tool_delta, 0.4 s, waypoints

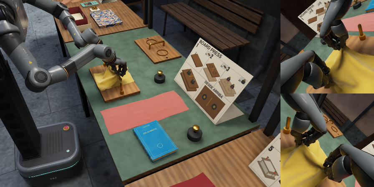R -137 805 1129, -2 100 -2, 68 3 73, 0, tips 16 47 120, 24 58 124, 6 58 123, -13 54 121. L -198 807 1222, -3 100 0, -100 -3 -2, 0, tips 16 -38 124, 24 -51 125, 6 -51 125, -13 -48 121. Base. Camera 899, 0 65 76, 100 1 0

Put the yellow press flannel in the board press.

R499504506500500500500t505524487i499482492m500491496r500501500 L498497505500500500500t507462480i498524488m500512493r500500500 B500500500
